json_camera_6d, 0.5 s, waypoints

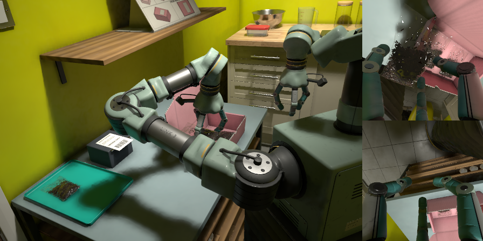R 384 -43 1000, 8 88 47, -95 21 -24, 47, tips 0 -32 146, 27 16 146, -27 16 146. L 84 30 955, -1 80 60, -53 -51 68, 76, tips 0 30 147, 65 -37 148, -27 -19 147. Base. Camera 1413, -8 -88 -48
{"right": {"position": [0.384, -0.043, 1.000], "rotation": [0.312, 0.431, -0.847, -0.947, 0.214, -0.240], "gripper": 0.047, "thumb": [0.000, -0.032, 0.146], "index": [0.027, 0.016, 0.146], "middle": [-0.027, 0.016, 0.146]}, "left": {"position": [0.084, 0.030, 0.955], "rotation": [-0.849, 0.309, -0.428, -0.528, -0.514, 0.676], "gripper": 0.076, "thumb": [0.000, 0.030, 0.147], "index": [0.065, -0.037, 0.148], "middle": [-0.027, -0.019, 0.147]}, "base": [0.000, 0.000, 0.000]}

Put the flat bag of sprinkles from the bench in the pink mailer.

{"right": {"position": [0.384, -0.043, 1.000], "rotation": [0.312, 0.431, -0.847, -0.947, 0.214, -0.240], "gripper": 0.047, "thumb": [0.000, -0.032, 0.146], "index": [0.027, 0.016, 0.146], "middle": [-0.028, 0.016, 0.146]}, "left": {"position": [0.150, -0.023, 1.064], "rotation": [-0.850, 0.312, -0.425, -0.527, -0.519, 0.673], "gripper": 0.061, "thumb": [0.000, 0.028, 0.146], "index": [0.052, -0.029, 0.152], "middle": [-0.022, -0.021, 0.146]}, "base": [0.000, 0.000, 0.000]}
